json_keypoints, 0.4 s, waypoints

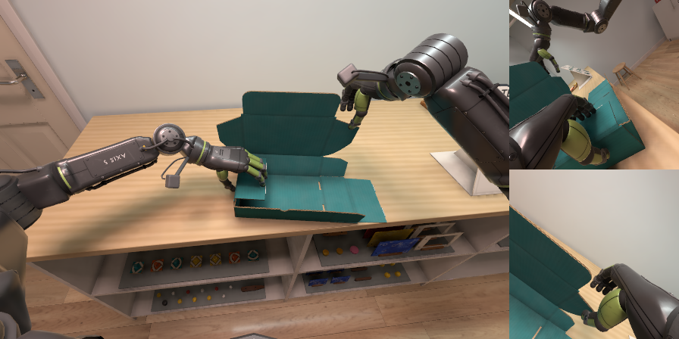R 606 -112 1086, 20 5 -98, 95 21 21, 44, tips 15 17 124, 21 76 126, 4 77 125, -12 76 122, -28 79 109. L 474 114 927, 13 -34 -93, -16 92 -36, 69, tips 14 -5 124, 21 -89 125, 4 -89 125, -12 -89 121, -28 -91 109. Base. Head 12 46. Camera 102 17 1382, 68 14 -72, 20 -98 0
{"right": {"points": [581.2, -118.2, 1203.0, 575.1, -119.3, 1078.9, 636.5, -105.6, 1092.4], "thumb": [15.3, 17.2, 124.4], "index": [21.2, 76.3, 125.6], "middle": [3.7, 76.7, 125.5], "ring": [-12.2, 76.4, 121.6], "little": [-27.9, 78.6, 109.4]}, "left": {"points": [457.7, 155.2, 1038.3, 466.5, 154.9, 910.6, 480.7, 73.2, 942.7], "thumb": [14.4, -5.1, 124.5], "index": [20.8, -89.3, 125.5], "middle": [4.1, -88.8, 125.1], "ring": [-12.3, -88.8, 121.2], "little": [-27.8, -91.2, 108.6]}, "base": [0.0, 0.0, 0.000], "head": [0.201, 0.801]}

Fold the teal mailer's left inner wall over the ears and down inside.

{"right": {"points": [587.4, -116.9, 1158.9, 581.4, -118.0, 1034.8, 642.8, -104.3, 1048.4], "thumb": [15.1, 17.3, 124.4], "index": [21.2, 76.5, 125.6], "little": [-27.9, 78.7, 109.4]}, "left": {"points": [457.6, 155.3, 1036.5, 466.2, 155.1, 909.0, 480.2, 74.3, 940.2], "thumb": [14.5, -5.0, 124.5], "index": [20.6, -88.5, 125.7], "middle": [4.2, -86.3, 125.2], "ring": [-12.3, -89.0, 121.3], "little": [-27.7, -91.2, 108.6]}, "base": [0.0, -0.1, 0.000], "head": [0.200, 0.800]}
